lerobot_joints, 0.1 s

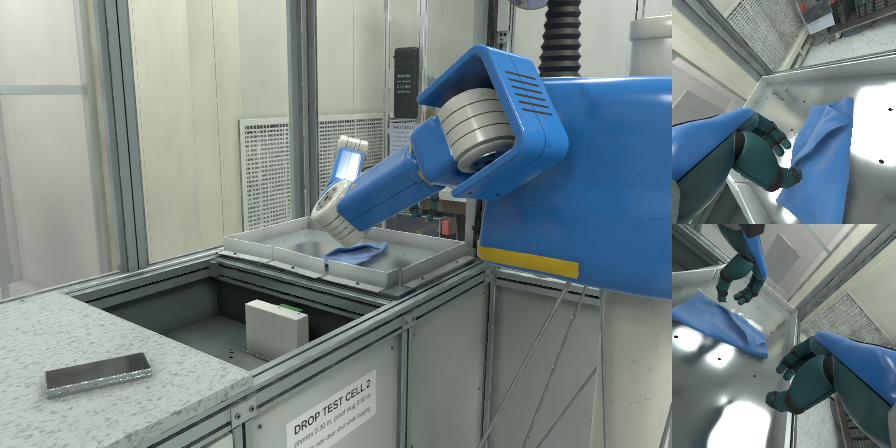R joints 9 15 4 139 6 -109 18, 465 -264 119, 5 -1 -100, 98 -21 5, 30, tips 15 24 125, 21 69 126, 4 69 126. L joints 58 6 -41 75 31 -81 27, 614 -121 85, -7 4 -100, -86 49 9, 30, tips 15 -24 124, 21 -70 125, 4 -69 125. Torso joints 568. Base. Camera -297 1019 418, 62 -75 -21, -77 -63 -1
{"right_j1.pos": 9.2, "right_j2.pos": 15.5, "right_j3.pos": 3.5, "right_j4.pos": 139.1, "right_j5.pos": 6.1, "right_j6.pos": -109.3, "right_j7.pos": 18.4, "right_grip.pos": 31, "right_thumb_x.pos": 14.8, "right_thumb_y.pos": 24.1, "right_thumb_z.pos": 124.7, "right_index_x.pos": 21.2, "right_index_y.pos": 69.4, "right_index_z.pos": 125.6, "right_middle_x.pos": 4.3, "right_middle_y.pos": 69.1, "right_middle_z.pos": 125.7, "left_j1.pos": 58.1, "left_j2.pos": 6.3, "left_j3.pos": -41.2, "left_j4.pos": 75.4, "left_j5.pos": 31.0, "left_j6.pos": -80.6, "left_j7.pos": 27.4, "left_grip.pos": 32, "left_thumb_x.pos": 15.3, "left_thumb_y.pos": -24.0, "left_thumb_z.pos": 124.1, "left_index_x.pos": 21.1, "left_index_y.pos": -69.6, "left_index_z.pos": 124.8, "left_middle_x.pos": 4.0, "left_middle_y.pos": -69.3, "left_middle_z.pos": 125.1, "t1.pos": 567.7, "forward.pos": 0.0, "left.pos": 0.0, "turn_left.pos": 0.0}

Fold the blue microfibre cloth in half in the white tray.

{"right_j1.pos": 9.2, "right_j2.pos": 15.5, "right_j3.pos": 3.5, "right_j4.pos": 139.1, "right_j5.pos": 6.2, "right_j6.pos": -109.3, "right_j7.pos": 18.4, "right_grip.pos": 31, "right_thumb_x.pos": 15.0, "right_thumb_y.pos": 23.6, "right_thumb_z.pos": 124.8, "right_index_x.pos": 21.2, "right_index_y.pos": 69.2, "right_index_z.pos": 125.6, "right_middle_x.pos": 4.3, "right_middle_y.pos": 68.9, "right_middle_z.pos": 125.6, "left_j1.pos": 57.5, "left_j2.pos": 7.8, "left_j3.pos": -40.7, "left_j4.pos": 76.6, "left_j5.pos": 36.5, "left_j6.pos": -78.0, "left_j7.pos": 17.9, "left_grip.pos": 31, "left_thumb_x.pos": 15.3, "left_thumb_y.pos": -24.2, "left_thumb_z.pos": 124.1, "left_index_x.pos": 21.1, "left_index_y.pos": -70.4, "left_index_z.pos": 124.7, "left_middle_x.pos": 4.0, "left_middle_y.pos": -69.2, "left_middle_z.pos": 125.1, "t1.pos": 567.7, "forward.pos": -0.1, "left.pos": -0.1, "turn_left.pos": 0.0}
